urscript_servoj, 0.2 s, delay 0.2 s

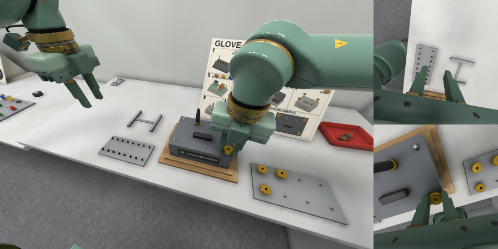R joints 129 20 -94 112 -103 104 64, 444 -32 913, 0 0 -100, -11 -99 0, 23. L joints 149 71 -103 114 164 -136 7, 449 352 992, 0 0 -100, 100 0 0, 32. Torso joints 151. Base. Camera 237 22 1183, 68 19 -70, 27 -96 0
servoj([2.2562, 0.3467, -1.6366, 1.9501, -1.8045, 1.8147, 1.1257]) # right
rq_move(201) # right
servoj([2.5958, 1.2316, -1.8028, 1.9877, 2.8618, -2.3820, 0.1190]) # left
rq_move(180) # left
set_torso([0.151])
set_base([0.000, 0.000, 0.0000])

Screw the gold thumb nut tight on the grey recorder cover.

servoj([2.2591, 0.3454, -1.6418, 1.9475, -1.8002, 1.8093, 1.0537]) # right
rq_move(212) # right
set_base([0.000, 0.000, 0.0002])
